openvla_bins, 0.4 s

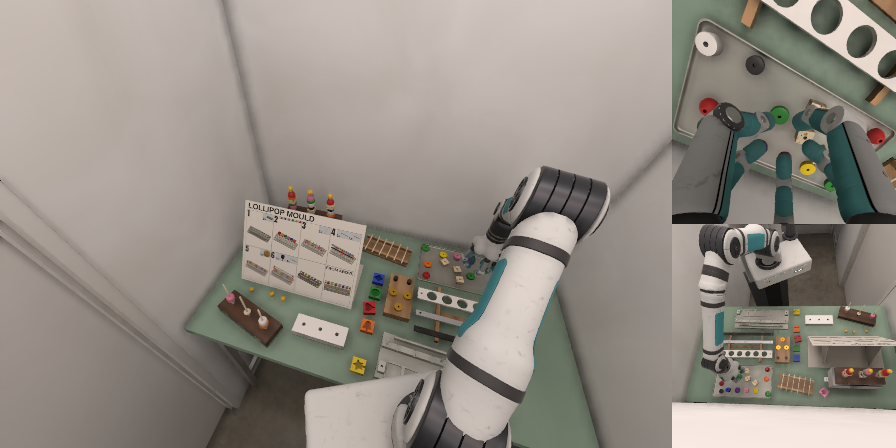R 495 146 960, 0 70 72, -75 -48 46, 40, tips 0 -28 146, 26 -8 147, 16 23 146, -16 22 146, -26 -9 146. Base. Camera 878, 0 -70 -72

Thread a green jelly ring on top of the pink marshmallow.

134 149 156 128 128 128 64 128 128 128 128 128 128 128 128 128 128 128 128 128 128 128 128 128 128
